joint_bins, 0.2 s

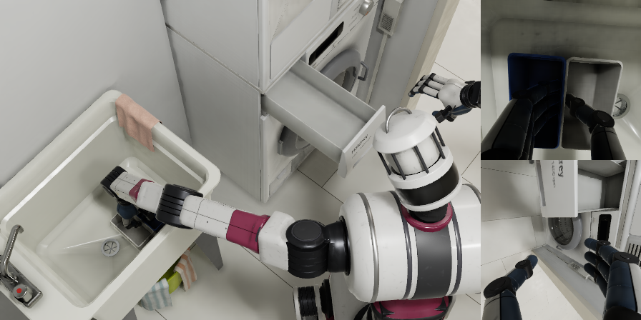R joints 132 59 66 128 -103 -45 30, 580 -151 903, 43 43 -80, 56 57 60, 75, tips 0 -47 145, 23 45 147, 0 46 146, -23 45 147. L joints 83 59 46 32 -31 -58 -92, 440 687 553, -12 -12 -99, -69 72 0, 2, tips 0 12 144, 23 -8 146, 0 -8 146, -23 -8 146. Torso joints 107. Camera -289 369 2438, 43 0 -90, -7 -100 -3

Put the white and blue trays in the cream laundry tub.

128 128 128 128 128 128 128 152 128 128 128 128 128 128 128 128 128 128 128 128 132 130 126 132 126 129 129 13 128 129 128 128 126 128 128 126 128 128 126 128 128
